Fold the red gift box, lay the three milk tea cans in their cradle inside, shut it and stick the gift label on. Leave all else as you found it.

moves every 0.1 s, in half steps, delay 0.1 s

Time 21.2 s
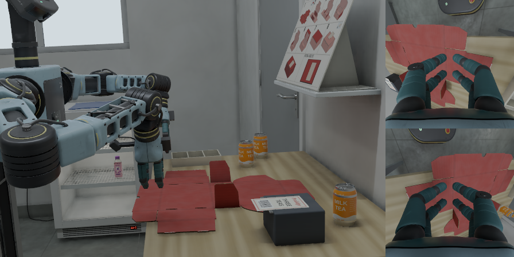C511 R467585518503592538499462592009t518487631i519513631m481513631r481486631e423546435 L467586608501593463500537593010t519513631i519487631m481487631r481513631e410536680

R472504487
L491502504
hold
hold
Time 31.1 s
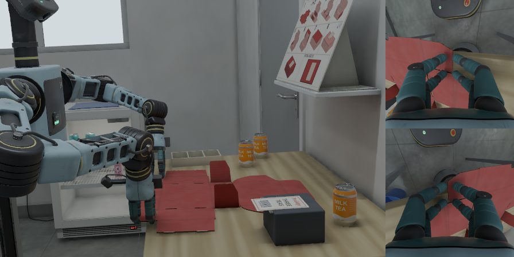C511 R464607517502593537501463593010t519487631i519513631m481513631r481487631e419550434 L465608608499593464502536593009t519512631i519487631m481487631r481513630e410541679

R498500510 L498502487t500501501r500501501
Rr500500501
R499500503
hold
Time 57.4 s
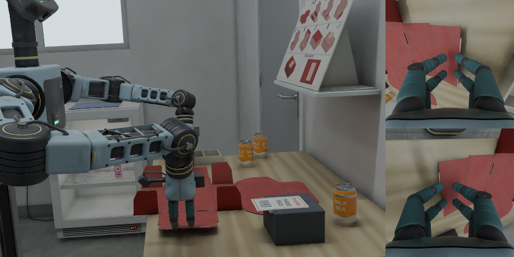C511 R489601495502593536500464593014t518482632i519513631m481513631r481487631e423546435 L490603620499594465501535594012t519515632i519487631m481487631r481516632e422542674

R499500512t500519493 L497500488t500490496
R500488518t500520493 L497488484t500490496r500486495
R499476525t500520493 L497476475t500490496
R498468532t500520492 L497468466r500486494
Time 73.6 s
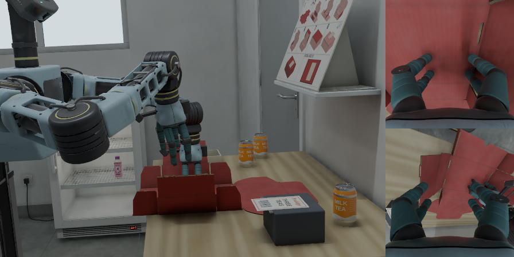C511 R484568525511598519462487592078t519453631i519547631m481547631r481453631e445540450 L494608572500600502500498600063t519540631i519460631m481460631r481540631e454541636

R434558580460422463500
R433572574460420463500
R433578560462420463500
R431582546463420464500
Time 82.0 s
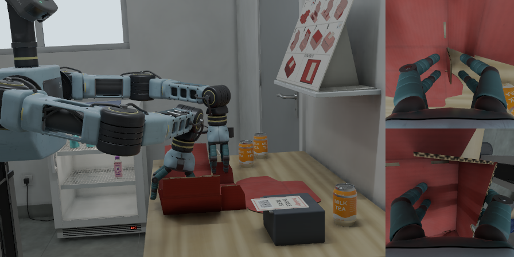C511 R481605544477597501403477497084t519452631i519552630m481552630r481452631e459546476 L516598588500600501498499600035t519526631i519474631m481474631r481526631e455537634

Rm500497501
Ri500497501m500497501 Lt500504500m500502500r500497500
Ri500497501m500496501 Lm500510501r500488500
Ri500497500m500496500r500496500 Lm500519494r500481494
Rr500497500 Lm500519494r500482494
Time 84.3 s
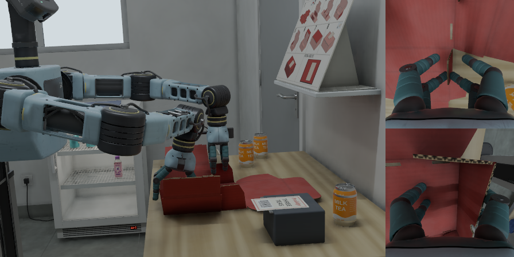C511 R481605544477597500403477497082t518450631i519548631m481548631r481452631e459546476 L514598583500600501498499600039t518529630i519474631m481492627r481506626e456537632

Rt500501500i500499499 L455482495
L447482496
L443484501
Ri500501500m500498500 L442488503
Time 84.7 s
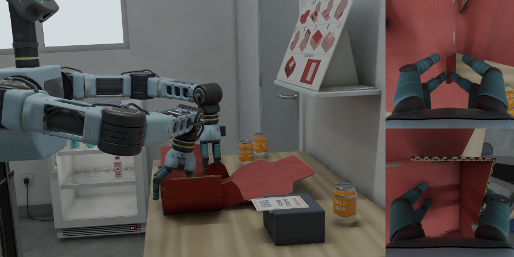C511 R481605544477597501403477496079t518452631i519547631m481548631r481455631e459546476 L508596583501600501497499600039t518529630i519474631m481492627r481506626e455536637

Rr500496500 L442494508
Rr500495500 L443500511e483494539
Rt501498501r500493500 L447508510
L452512505
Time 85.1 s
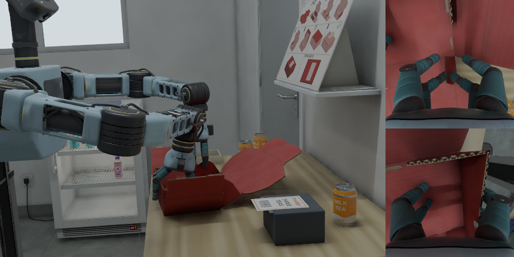C511 R481605544477597501403477496078t518454631i519548631m481549631r481455631e459546476 L498595585501600501497499600039t518529630i519474631m481492627r481506625e451535645

Rr500493499 L454520502
Rt501496500m500497500r500493499 L459526497
L463532496t501500501
L470534497
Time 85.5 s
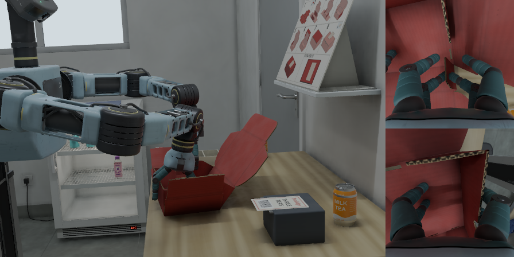C511 R481605544477597501403477496079t519453631i519548631m481548631r481450631e459546476 L491597584502600501497500600039t518529630i519474631m481491627r481504624e449536648

Rm500497501r500497500 L480534500r500487493
Rt500496500r500498500 L490530502r500488494
Lm500519490
Rr500499500 Lm500518490r500487493
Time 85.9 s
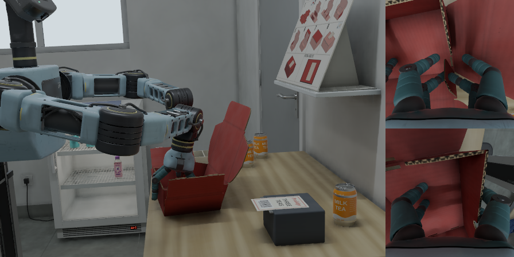C511 R480605544477597501403477496080t518452631i519548631m481548631r481449631e459546476 L488599584502600500498500600039t519529631i519474631m481490627r481503623e449537649

hold
Rt501496499m500498500r500501500
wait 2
Rr500502501 L501522502
Rm500498500 L496530502
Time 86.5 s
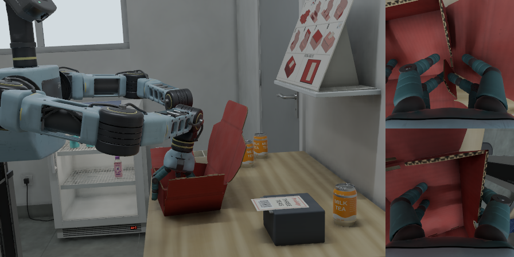C511 R481605544477597501403477496080t519452631i519548631m481548631r481450630e459546476 L488599584502600500498500600039t519529631i519474631m481490627r481503622e449537649

Rt500496500r500503501 L495538503
L493542503
Rr500504501 L497538504
Rm500499500 L500530504
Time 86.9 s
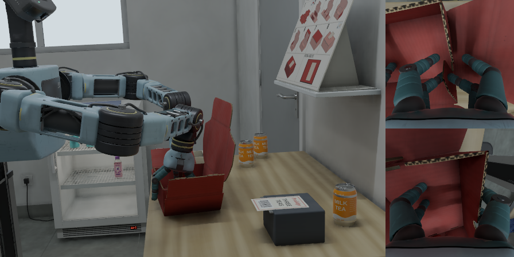C511 R481605544477597501403477496081t519451631i519548631m481547631r481449631e459546476 L486603584502600500498500600038t519529631i519474631m481489627r481502622e448539650

Rr500505501
Rt500498500r500505501 Lt500502501
Rm500499501
Rt500499500r500506501 Lt500503501
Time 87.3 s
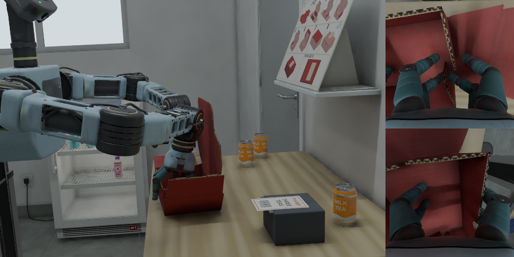C511 R481605544477597501403477497081t519451631i519548631m481548631r481450631e459546476 L486604584502600500498500600039t519529631i519474631m481489627r481503622e448539650

hold
hold
Rr500507501 Lt499502499
Rm500497500 L504514503
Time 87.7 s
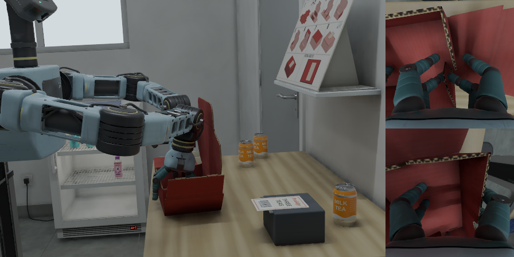C511 R481605544477597501403477497081t519451631i519548631m481549631r481450631e459546476 L486604584502600500498500600040t518531631i519474631m481489627r481503622e448539650

Rt500499501 L504512503t500499500
Rt500500501r500507501 L505508502t501497500
Rm500497500 L505506502t502496500
Rr500498500 L507504501t502496500
Rr500496499 Lt501498500
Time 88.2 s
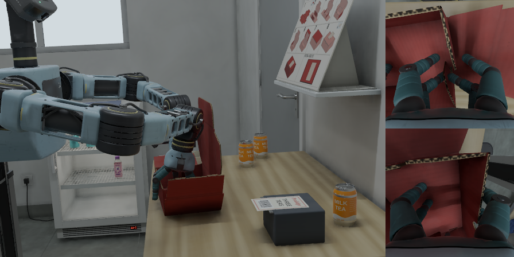C511 R481605544477597500403477497081t519451631i519548631m481548631r481457632e459546476 L487604584501600500498500600037t519528631i519474631m481489627r481503622e448539650

Rt500501500 L505504502t499501500
Rr500497499 Lt499503500
Rm500498501r500498500 L503506501
Rt500502501
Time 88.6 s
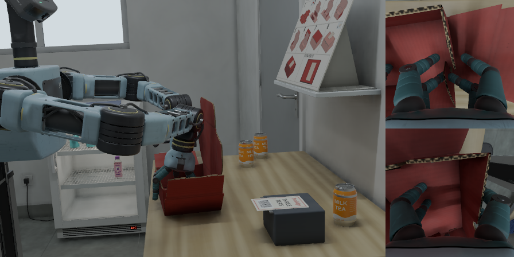C511 R481605544477597500403477497081t518451631i519548631m481548631r481453631e459546476 L487603584501600500498500600037t519528631i519474631m481489627r481503622e448539650

Lt499497500i500503500
Lt499482500i500512500
Rr500498500 Li500519494
Lt500487500i500518494
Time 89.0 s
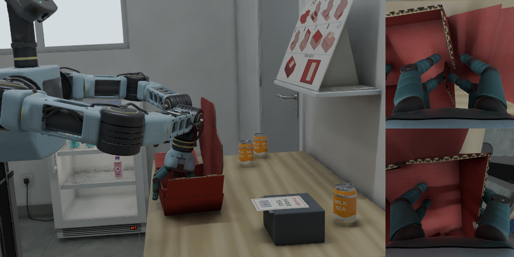C511 R481605544477597500403477497081t519451631i519548631m481549631r481453631e459546476 L487603584501600500498500600029t518523631i519478631m481489627r481503622e448539650

Rt500503501 Li500518492
Li500517491
Rm500497500 Li500516490
Rm500496500r500498500 Lt500497499i500516489
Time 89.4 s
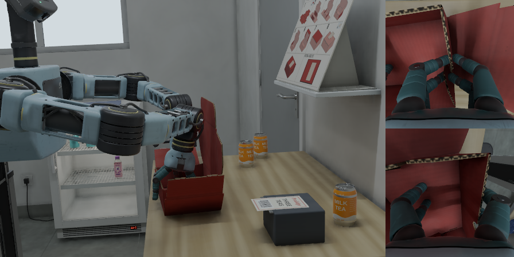C511 R481605544477597500403477497081t518451631i519548631m481549631r481452631e459546476 L487604584501600500498500600000t518512632i519497625m481489627r481503622e448539650

Rt500504500 Li500516490
hold
hold
hold
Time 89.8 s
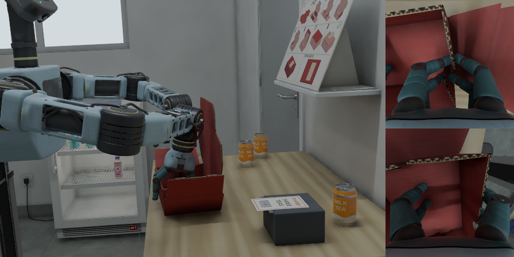C511 R481605544477597501403477496080t518452631i519548631m481548631r481452631e459546476 L487604584501600501498500600000t518514632i519499625m481489627r481503622e448539650

hold
R494496496t500498501i500504501m500502501r500494500 L504508503501500502500
R489476496t500497501m500503501r500493500e500488496 L504512503
R485438496t500497500i500503500m500504500r500493499e503470492
R486398498t500497500r500499500e505454491
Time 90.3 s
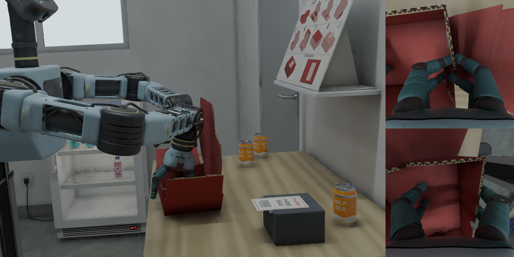C511 R480601544475597501403475497086t518450632i519552632m481550632r481446631e459544475 L488604584501600501497499600000t518515632i519500624m481489627r481503622e448539649

R491370491t500498499e504446489
R497364484r500502501e501444488 L499510503
R499400485r500502500e501458493
R499444489
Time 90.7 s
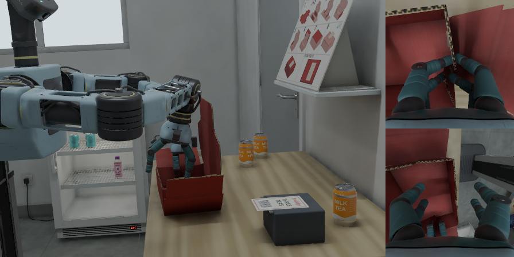C511 R479581542475597501403475497088t518448631i519552631m481552631r481447631e459535473 L487604584501600501497499600000t518515632i519500624m481489627r481503622e448538649

hold
R500494500
hold
hold
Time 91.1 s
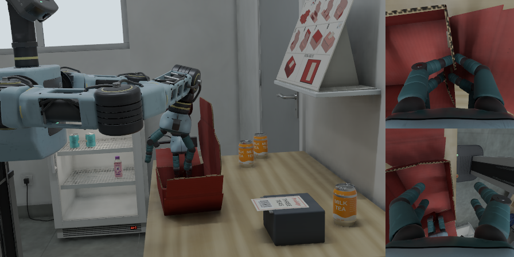C511 R479578541475597501403475497088t518448631i519552631m481552631r481448631e459534473 L487604584501600501497499600000t518515632i519500624m481489627r481503622e448539649

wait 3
R500500500
hold
hold
R509490473508522498500t500513500i500488500m500489500r500512500 L499508503
R520478444517546499500m500488500 L498504501
R528464418525568497500t500512500i500488500m500489500r500512500
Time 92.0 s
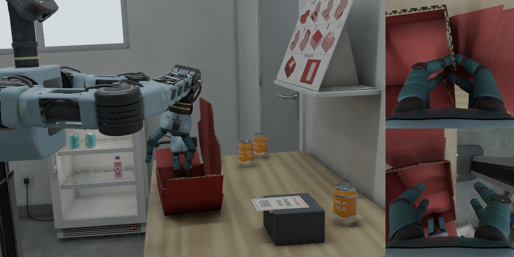C511 R480578539475597504403475502076t518455631i519547631m481547631r481453631e457534468 L487604584501600501497499600000t518515632i519500624m481489627r481503622e448539649

R531456406528576498500t500512500i500488500m500489500r500512500
R529454402530580497500t500505500i500489500m500488500r500511500
R526458401530582499500t500505500i500495500m500495500r500505500e408494395
R527474399529580506500t500503500i500495500m500495500r500504500
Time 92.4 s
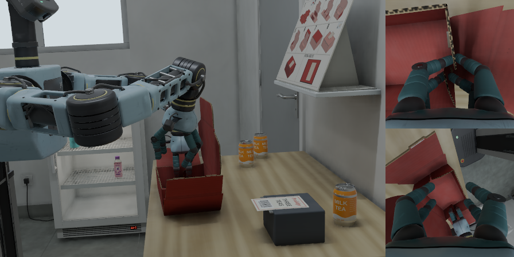C511 R486571525484594529412473539051t518466631i519533631m481534631r481467631e444535449 L487604584501600501497499600000t518515632i519501624m481489627r481503623e448539650

R528496396530576517500t500509499i500488498m500488498r500512498
R528528391532572531500t500502500i500497500m500497500r500502500
R529556389533566542500
R530572386536564547500
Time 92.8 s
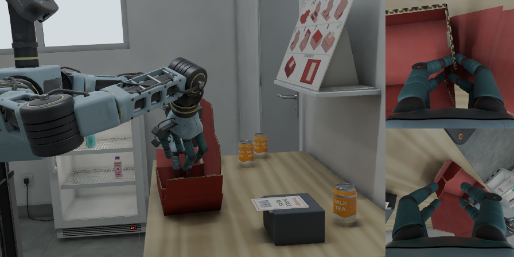C511 R491571507492586551440455566039t518472631i519527631m481527631r481473631e431537438 L487604584501600501497499600000t518515632i519501624m481490627r481503623e448539650

R528576387535562550500i500502500m500502500r500498500
R523570400531554543500
R517564419526544536500
R509578449525528524500
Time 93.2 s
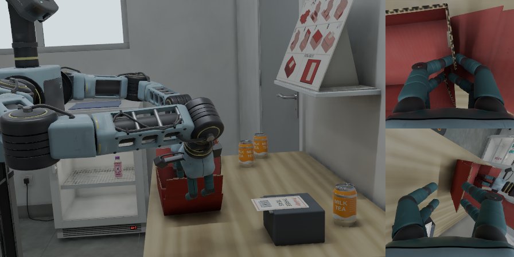C511 R496583489491571570479430568043t518470631i519530631m481530631r481470631e426541436 L487604584501600501497499600000t518515633i519501624m481490627r481503623e448539650

R506598480525514515500e514536515
R500606520523506507500e521542521 L499506503
R499596549519502502500e520544524
R498564547511502499500e515532517
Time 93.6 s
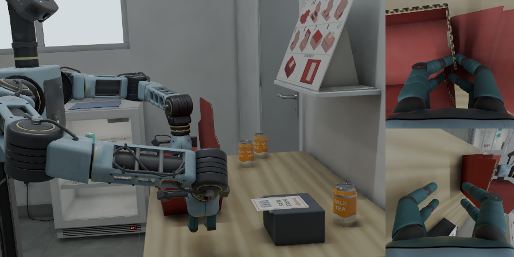C511 R497598487491559580492419559043t518470631i519530631m481530631r481470631e428547438 L487604584501600501497499600000t518515633i519501624m481490627r481503623e448539649

R499532529e509516509
R497510512502500499500
hold
hold
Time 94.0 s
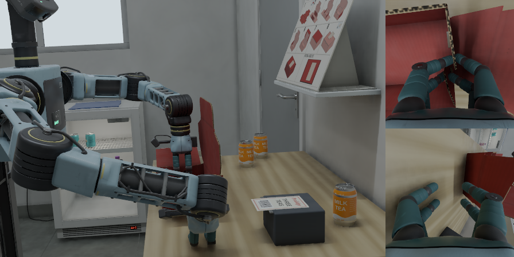C511 R497604491492556582492417556042t518472631i519530631m481530631r481472630e429549439 L487604584501600501497499600000t518515633i519501624m481490627r481503623e448539649

R497502504500500500500t500497501r500497501
R499486516502500499500
R498460534506500499500t500496501r500496501
R498442547509500500500
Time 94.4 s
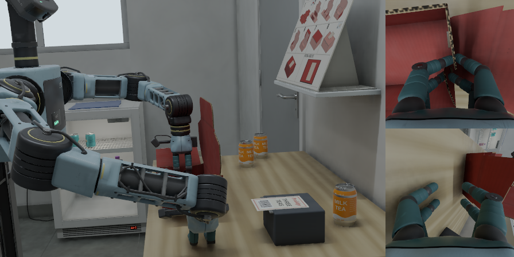C511 R497602493492555583492417555044t518470631i519530631m481530631r481470631e429549439 L487604584501600501497499600000t518515633i519501624m481490627r481503623e448539649

R497444546512500501500t500499500r500499500
R495452549514500502500t500501500r500501500
R494458556519500502500
R491460569519500502500
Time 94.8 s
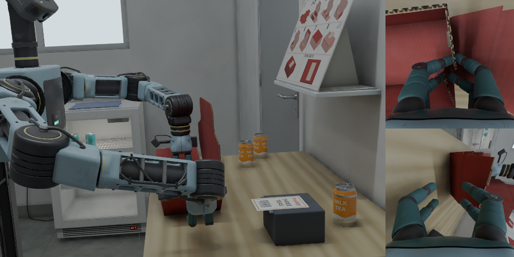C511 R497593501491549587493413548044t518469632i519530631m481530631r481469631e428548439 L487604584501600501497499600000t518515633i519501624m481490627r481503623e448539649

R490466576519500502500
R486474582514498502500e511504508
R487480584
R488488583
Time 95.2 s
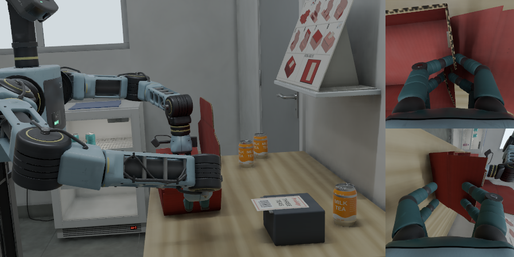C511 R495588514490541591494409541044t518470632i519530631m481530631r481470631e430549440 L487604584501600501497499600000t518515633i519501624m481490627r481503623e448539649

R489498580
R491510569495502498500
R493520550486502498500
R496528533479500497500i500501500
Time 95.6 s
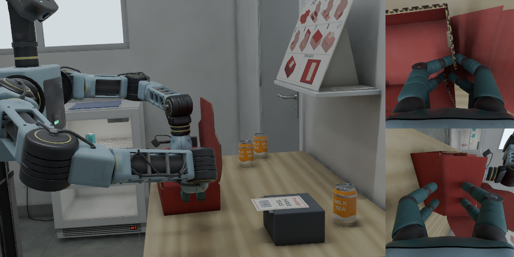C511 R493589526491543590493410543044t518470632i519530631m481530631r481470631e432550442 L487604584501600501497499600000t518515633i519501624m481490627r481503623e448538649

R496534520479500497500
R497540512481500498500
R497542508
R499544507i500496500
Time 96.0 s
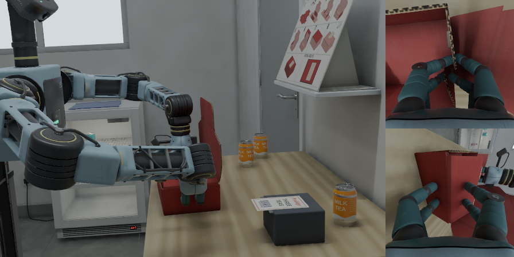C511 R493595528491552585492415552048t518470631i519534631m481534631r481470631e434550443 L487604584501600501497499600000t518515633i519501624m481490627r481503623e448538649

R500544504m500495500e509510509
R501530506488500499500t500502499i500496499m500496499r500502499
R499506512472500498500t500507498i500491498m500490498r500510498
R497486517451500495500t500506499i500492499
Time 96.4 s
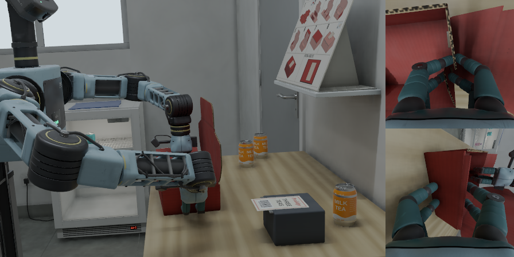C511 R493600529491558581492418557044t518472631i519532631m481532631r481472631e435550444 L487604584501600501497499600000t518515633i519501624m481490627r481504623e448539649

R497476521435500493500m500493499
R498474523425500491500i500496500m500496500r500506499
R500478522420500489500i500498500m500498500
R500486522418502490500t500501500i500501500m500501500r500503500e571440566
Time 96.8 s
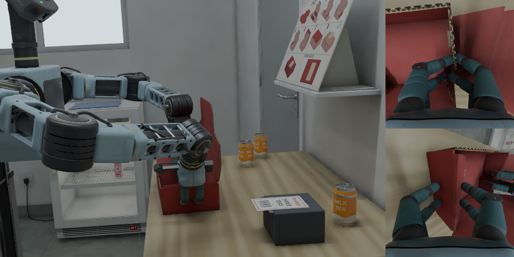C511 R493598531493581558489442580037t518474631i519527630m481527630r481474630e440544446 L487604584501600501497499600000t518515633i519501624m481490627r481504623e448539649

R500496520417502488500t500499500i500503500m500503500r500501500e574442582
R501500515431502491500m500503501r500501500
R500500509456500492500i500503501m500503501r500501500
Rt500499500i500503501r500501500
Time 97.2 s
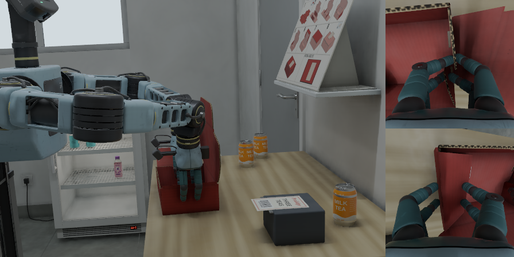C511 R493597533499599517487483598042t518472631i519530630m481531631r481472631e453534460 L487604584501600501497499600000t518515633i519501624m481490627r481503623e448539649

Rm500502500
Rr500501499
R500500500
Rt500503499i500496499m500496499r500504499
R500506496498500501500t500505499i500493499m500493499r500508499
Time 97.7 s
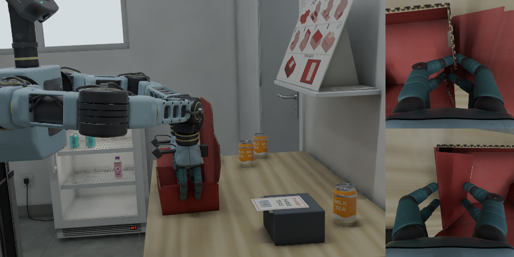C511 R493597533500599514487486598044t518472631i519532631m481532631r481472631e453533461 L487604584501600501497499600000t518515633i519501624m481490627r481504623e448539650

R498512492t500506499i500492499m500492499r500509499
R499516489503500501500i500492499
R499518489509500500500t500504500i500493499m500494500r500507499
R499516489516500501500t500506499i500491498m500491498r500509498
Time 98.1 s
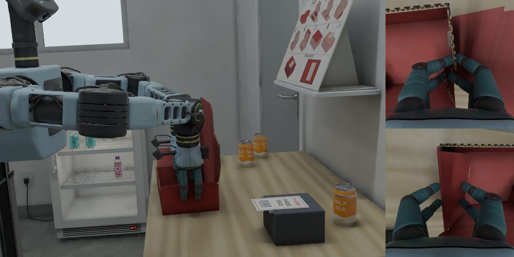C511 R493599532499599514487486598034t518477630i519527631m481527630r481478630e453535459 L487604584501600501497499600000t518515633i519501624m481490627r481503623e448539650

R499514489519500502500t500507499i500490498m500490498r500510498
R499512489523500502500t500507498i500489497m500489497r500511497
R499512489523500502500t500507499i500489498m500489498r500511497
R500512487523500502500t500506499i500488497m500489497r500511497
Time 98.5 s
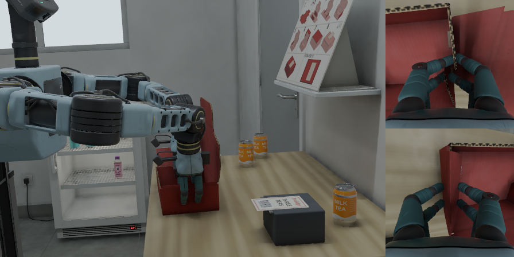C511 R493601530498597525487475596021t518484628i519521629m481521629r481484629e449537455 L487604584501600501497499600000t518515633i519501624m481490627r481504623e448539650

R500512487521500501500t500505499i500487496m500487496r500511497
R500512487519500502500t500504499i500484494m500484494
R499512489517500503500t500504499i500482493m500482493r500509497
R499510489512500503500i500480492m500480492r500509497
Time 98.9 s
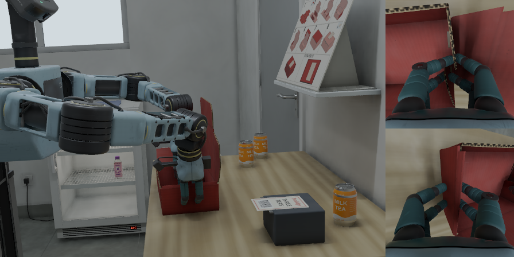C511 R493602529498593537487463592017t518489628i519521630m481521630r481489627e446540451 L487604584501600501497499600000t518515633i519501624m481490627r481503623e448539650

Rt500503499i500479491m500479491r500509497
Rt500503499i500477490m500477490r500509497
Rt500504499i500476490m500476490r500509497
Ri500475489m500475489r500510497
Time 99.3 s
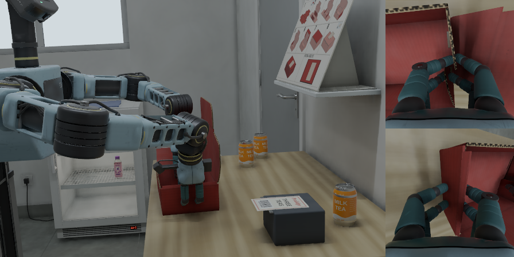C511 R493602529497591540488460591015t518490627i519521630m481521630r481491626e445540450 L487604584501600501497499600000t518515633i519501624m481490627r481503623e448539649

Rt500504499i500474488m500474488r500511497
Rt500505498i500473487m500473487r500511496
Ri500472486m500472486r500512495
Rt500505498
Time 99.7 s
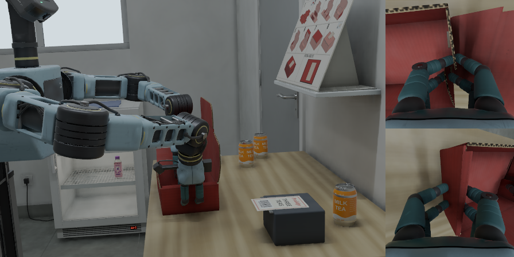C511 R493602529497592540488460591012t518491627i519519630m481519630r481492626e445540450 L487604584501600501497499600000t518515633i519501624m481490627r481503623e448539649

R498504496t500502499i500487495m500487495r500506498
R498504501t500499500i500501500m500501500r500499500
R499504503t500497501i500503500m500503500r500497501
Rt500495501i500504500m500504500r500495501
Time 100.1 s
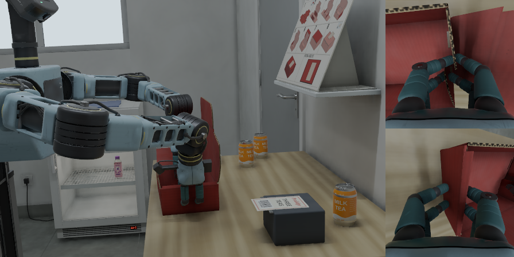C511 R493602529497592540488460591015t518491626i519521630m481521630r481491626e445540450 L487604584501600501497499600000t518515633i519501624m481490627r481504623e448539649

hold
hold
hold
hold
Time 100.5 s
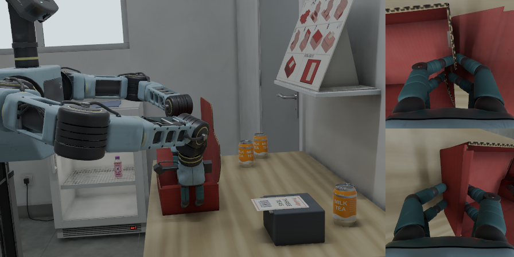C511 R493603529497591541488459591023t518486627i519525631m481525630r481487627e445541450 L487604584501600501497499600000t518515633i519501624m481490627r481504623e448539649

hold
Rt500497504i500501501m500501501r500496505
hold
Rt500499503r500498503
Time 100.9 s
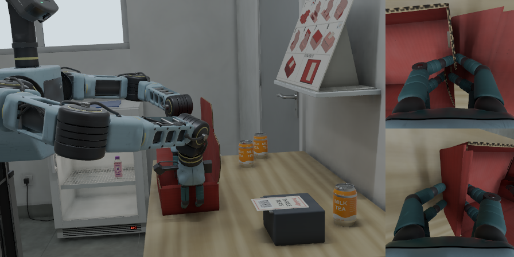C511 R493603529496591541488459591027t518484630i519527631m481527631r481484630e445541450 L487604584501600501497499600000t518515633i519501624m481490627r481504623e448539649

Rt500503501r500503501
Rt500505500r500505500
Rt500505500r500505500
Rt500502499i500495499m500496499r500503499
